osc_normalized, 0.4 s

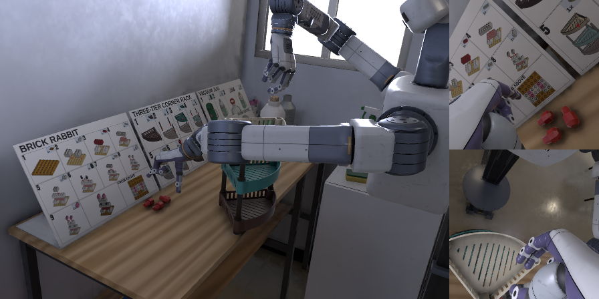R 451 -9 441, 53 -8 -85, -75 42 -51, 30, tips 15 24 124, 24 69 125, 6 70 125, -10 40 66, -22 39 60. L 726 122 99, 16 21 -96, -98 -2 -17, 72, tips 15 12 123, 15 -106 124, 6 -43 75, -10 -40 66, -22 -39 59. Camera 32 1022 659, 44 -82 -36, -87 -49 6

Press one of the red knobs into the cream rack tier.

[0.001, -0.001, -0.053, 0.000, 0.000, 0.000, 0.36, 0.000, 0.000, 0.000, 0.000, 0.000, 0.000, 0.000, 0.000, 0.000, 0.000, 0.000, 0.000, 0.000, 0.000, 0.000, 0.000, -0.001, -0.055, 0.000, 0.000, 0.000, -0.50, 0.000, 0.000, 0.000, 0.000, 0.000, 0.000, 0.000, 0.000, 0.000, 0.000, 0.000, 0.000, 0.000, 0.000, 0.000]
